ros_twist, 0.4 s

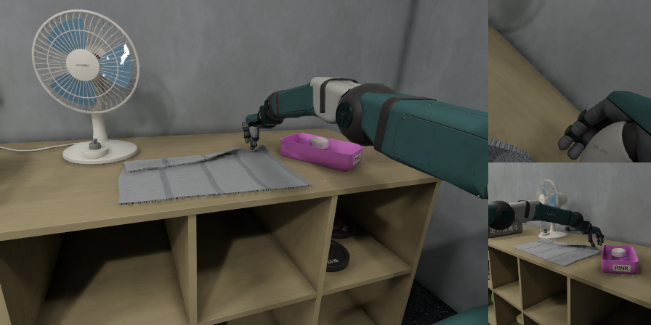R 932 -39 710, 35 -4 -94, 94 -3 35, 24, tips 15 28 124, 21 66 125, 4 66 125. Camera 14 336 993, 88 -34 -34, -35 -94 4

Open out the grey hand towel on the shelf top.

twist: {linear: {x: -0.039, y: 0.032, z: 0.112}, angular: {x: 0.02, y: 0.06, z: 0.02}}
gripper: {position: 0.025}
thumb: {thumb_x: 0.000, thumb_y: 0.000, thumb_z: 0.000}
index: {index_x: 0.000, index_y: 0.003, index_z: 0.000}
middle: {middle_x: 0.000, middle_y: 0.000, middle_z: 0.000}
